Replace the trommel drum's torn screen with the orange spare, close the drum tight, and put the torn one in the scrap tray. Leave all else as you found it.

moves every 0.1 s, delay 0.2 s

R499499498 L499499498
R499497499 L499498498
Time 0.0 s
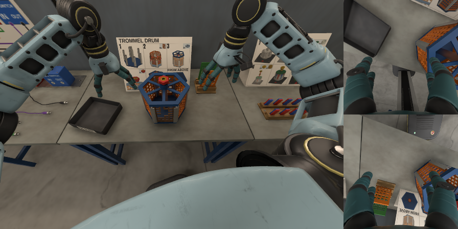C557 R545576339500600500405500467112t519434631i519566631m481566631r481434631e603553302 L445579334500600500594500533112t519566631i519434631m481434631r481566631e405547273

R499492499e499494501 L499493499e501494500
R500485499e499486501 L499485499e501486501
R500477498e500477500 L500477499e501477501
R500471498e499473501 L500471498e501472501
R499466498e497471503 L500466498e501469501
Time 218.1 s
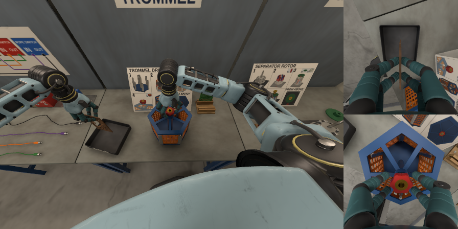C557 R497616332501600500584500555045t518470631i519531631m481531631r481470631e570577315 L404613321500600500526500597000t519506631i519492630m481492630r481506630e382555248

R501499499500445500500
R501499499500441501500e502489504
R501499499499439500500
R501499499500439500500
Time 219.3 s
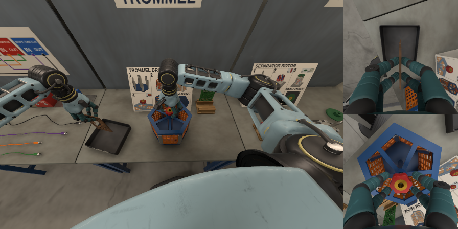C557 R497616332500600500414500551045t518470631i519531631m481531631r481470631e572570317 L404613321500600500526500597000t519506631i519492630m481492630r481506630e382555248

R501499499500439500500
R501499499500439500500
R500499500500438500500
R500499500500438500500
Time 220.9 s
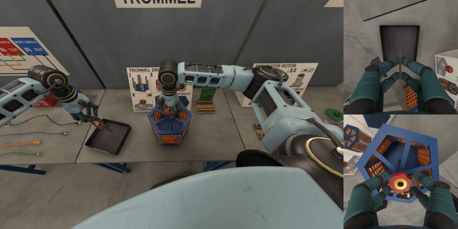C557 R497616331500600499570500429045t518470631i519531631m481531631r481470631e573563319 L404613321500600500526500597000t519506631i519492630m481492630r481506630e382555248

R501499499500494500500
hold
hold
hold
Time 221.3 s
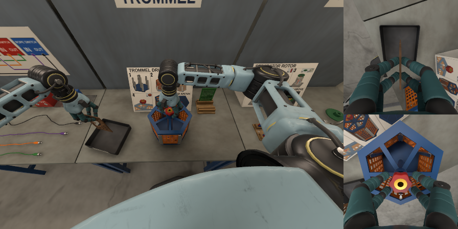C557 R497616331500600500587500451045t518470631i519531631m481531631r481470631e573562319 L404613321500600500526500597000t519506631i519492630m481492630r481506630e382555248

Rt500511501i500489501m500489501r500512500
hold
Rt500512500i500488500m500489500r500512500
Rt500502499i500497499m500497499r500503499
Rt500506497i500491497m500492497r500508497
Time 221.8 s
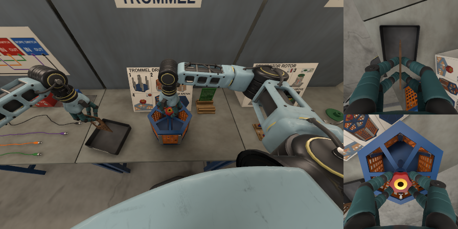C557 R497616331500600500587500451028t518478632i519523632m481523631r481479631e573562319 L404613321500600500526500597000t519506631i519492630m481492630r481506630e382555248

Rt500512495i500483493m500484493r500516493
Rt500515494i500478491m500479491r500521491
Rm500481493
Rm500482493
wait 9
R501498499500507500500
R501498499500514500500
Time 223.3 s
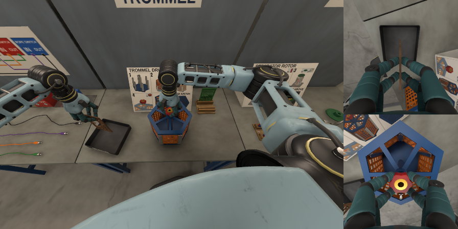C557 R497616331500600500587500451023t519481630i519520630m481518630r481482630e573562319 L405613321500600500526500597000t519506631i519492630m481492630r481506630e382555248

R501498499500525500500
R501498499500532500500e500500500
R501498499500537500500
R501498499500539500500t500514495i500478491m500480492r500521491
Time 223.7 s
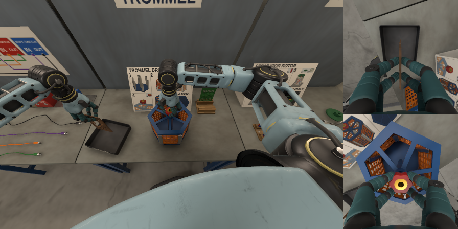C557 R497616331500600499576500435022t519481630i519520630m481518630r481482630e573563319 L405613321500600500526500597000t519506631i519492630m481492630r481506630e382555248

R501498499501539500500t500516494i500475489m500477490r500524489
R501499499501539500500t500518493i500472487m500475488r500526487
R501499499500539500500t500519492i500471486m500473487r500528486
R501499499500539500500
